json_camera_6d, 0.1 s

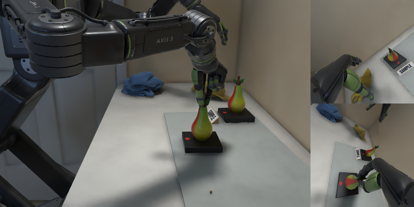R 127 -7 765, 1 95 32, 47 -29 83, 5, tips 13 35 124, 23 52 125, 6 57 125, -10 42 57, -22 41 51. L 197 -228 1064, 1 95 32, -100 -1 4, 96, tips 15 12 123, 21 -106 124, 4 -106 125, -13 -107 122, -28 -104 102. Base. Camera 382, -1 -95 -32
{"right": {"position": [0.127, -0.007, 0.765], "rotation": [-0.882, -0.145, 0.448, 0.471, -0.288, 0.834], "gripper": 0.005, "thumb": [0.013, 0.035, 0.124], "index": [0.023, 0.052, 0.125], "middle": [0.006, 0.057, 0.125], "ring": [-0.010, 0.042, 0.057], "little": [-0.022, 0.041, 0.051]}, "left": {"position": [0.197, -0.228, 1.064], "rotation": [-0.037, 0.324, -0.945, -0.999, -0.005, 0.037], "gripper": 0.096, "thumb": [0.015, 0.012, 0.123], "index": [0.021, -0.106, 0.124], "middle": [0.004, -0.106, 0.125], "ring": [-0.013, -0.107, 0.122], "little": [-0.028, -0.104, 0.102]}, "base": [0.000, 0.000, 0.000]}

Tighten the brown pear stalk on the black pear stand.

{"right": {"position": [0.127, -0.003, 0.765], "rotation": [-0.617, -0.250, 0.746, 0.787, -0.205, 0.583], "gripper": 0.000, "thumb": [0.018, 0.053, 0.117], "index": [0.021, 0.043, 0.121], "middle": [0.005, 0.046, 0.120], "ring": [-0.010, 0.043, 0.056], "little": [-0.022, 0.042, 0.051]}, "left": {"position": [0.198, -0.228, 1.063], "rotation": [-0.037, 0.325, -0.945, -0.999, -0.006, 0.037], "gripper": 0.096, "thumb": [0.015, 0.012, 0.123], "index": [0.021, -0.106, 0.124], "middle": [0.004, -0.106, 0.125], "ring": [-0.013, -0.107, 0.122], "little": [-0.028, -0.104, 0.102]}, "base": [0.000, 0.000, -0.001]}
